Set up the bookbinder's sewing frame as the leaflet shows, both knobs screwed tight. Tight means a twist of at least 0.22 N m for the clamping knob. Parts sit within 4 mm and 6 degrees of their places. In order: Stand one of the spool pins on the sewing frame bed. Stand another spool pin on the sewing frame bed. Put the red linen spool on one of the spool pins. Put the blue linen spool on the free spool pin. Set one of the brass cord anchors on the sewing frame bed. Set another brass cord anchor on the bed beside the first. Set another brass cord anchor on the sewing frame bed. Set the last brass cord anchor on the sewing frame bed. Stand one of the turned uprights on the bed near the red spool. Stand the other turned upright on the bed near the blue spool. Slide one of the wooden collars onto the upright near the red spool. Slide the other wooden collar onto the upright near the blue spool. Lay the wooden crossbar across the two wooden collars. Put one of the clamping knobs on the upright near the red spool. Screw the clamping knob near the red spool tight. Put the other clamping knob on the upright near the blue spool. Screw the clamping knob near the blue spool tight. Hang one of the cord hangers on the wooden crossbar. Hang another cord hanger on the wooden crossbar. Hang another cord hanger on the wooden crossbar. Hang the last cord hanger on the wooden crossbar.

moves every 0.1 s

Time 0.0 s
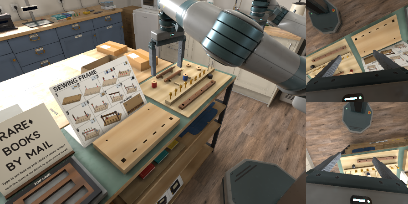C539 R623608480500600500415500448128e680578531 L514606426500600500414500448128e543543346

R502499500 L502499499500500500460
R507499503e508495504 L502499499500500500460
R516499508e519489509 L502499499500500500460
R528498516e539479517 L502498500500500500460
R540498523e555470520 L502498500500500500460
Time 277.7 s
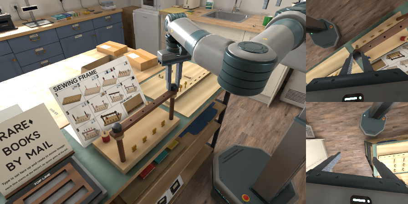C539 R685573562500600500415500448128e764532575 L521622416501600500405500470032e551557336

L502499499500564500500
L502500499500567500500e499500500
L502499499500567500500
L502499499500568500500e499503500
L501499500500568500500
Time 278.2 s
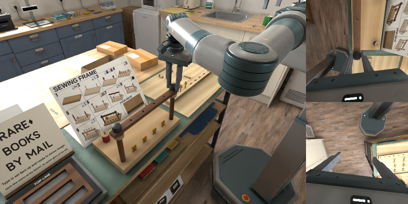C539 R685572562500600500415500448128e764532575 L521622416500600500423500564032e551557336

L501499500500568500500e498503501
L501499500500568500500
L501500500500568500500
L501500499500568500500e498501501
L501500499500567500500
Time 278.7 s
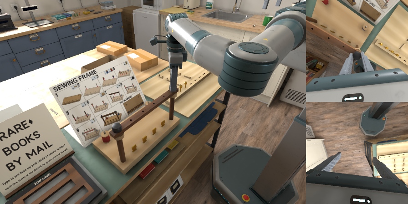C539 R685572562500600500415500448128e764532575 L521622416500600500514500599032e551557336

L501500499500567500500e498503501
L501500499500566500500
L501500499500560500500
L502500499500549500500e498501501
L502500499500531500500
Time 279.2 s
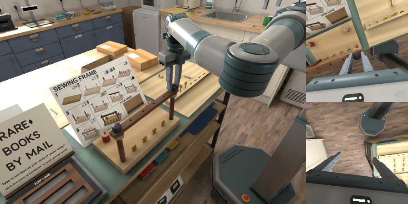C539 R685573562500600500415500448128e764532575 L521622416500600501585500553032e551557336

L501500500499516500500
hold
hold
hold
L501500499500500500514
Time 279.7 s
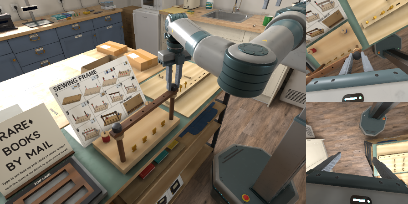C539 R685573562500600500415500448128e764532575 L521622416500600500589500545035e551558336

L502500499500499500511
hold
hold
L501499499500498500500
L501499499500486500500
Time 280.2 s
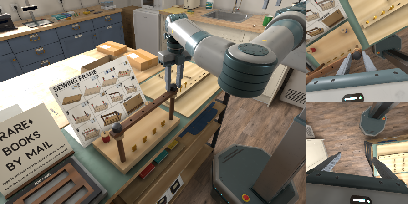C539 R685572562500600500415500448128e764532575 L521623416500600500588500547043e551558336

L501499499500472500500
L501498500500455500500e498500501
L501498500500444501500
L501498500500437501500e498502500
L501499499500435500500
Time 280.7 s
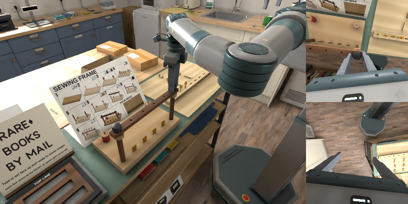C539 R685572562500600500415500448128e764532575 L521622416500600500534500594043e551557336

L501499499500434500500e498501501
L501499499500434500500
L501499499500434500500e498501501
L502499500500434500500
L502499500500434500500
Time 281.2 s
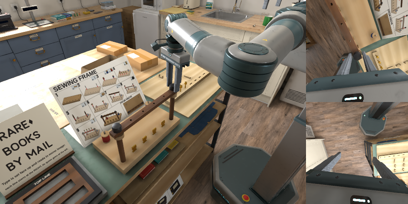C539 R685573562500600500415500448128e764532575 L521622416500600500440500580043e551557336

L502499500500434500500e498500501
L501499499500434500500
L501499499500434500500e498502502
L501499499500434500500
L502499500500434500500
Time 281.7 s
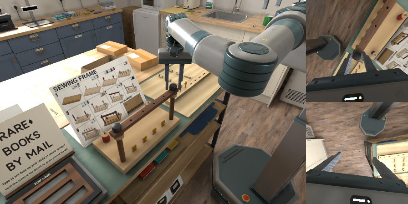C539 R685573562500600500415500448128e764532575 L521622416500600500400500494043e551557336

L502498500500434500500e498501501
L502499500500434500500
L501499499500434500500
L501499499500434500500e499501500
L501499499500434500500
